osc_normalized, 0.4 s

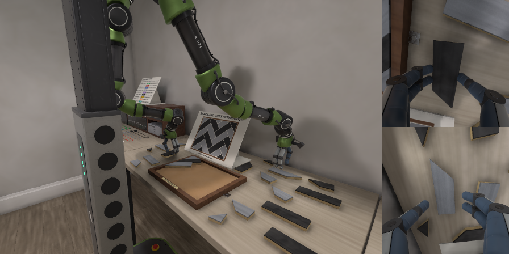R 619 -376 864, -1 0 -100, -100 3 1, 60, tips 0 -39 145, 12 39 146, -12 39 146. L 310 167 845, 0 -3 -100, -20 98 -3, 43, tips 0 30 145, 12 -30 147, -12 -30 147. Base. Camera -252 -744 1235, 61 77 -21, 78 -62 -1

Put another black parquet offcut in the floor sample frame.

[0.000, 0.000, 0.000, 0.000, 0.000, 0.000, 0.05, 0.000, 0.000, 0.000, 0.000, 0.000, 0.000, 0.000, 0.000, 0.000, -0.048, -0.063, 0.098, -0.009, -0.012, 0.234, 0.55, 0.000, 0.000, 0.000, 0.000, 0.000, 0.000, 0.000, 0.000, 0.000, 0.000, 0.000, 0.000]
